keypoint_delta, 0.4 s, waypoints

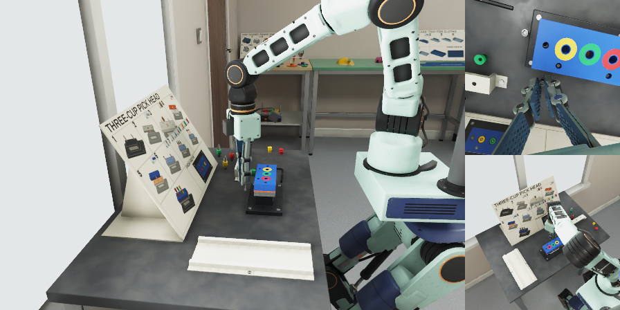R 23 415 859, 1 100 0, 32 0 -95, 9. Camera 1314, -1 38 93, 100 2 0

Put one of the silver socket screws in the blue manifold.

R501461498502501491498501509
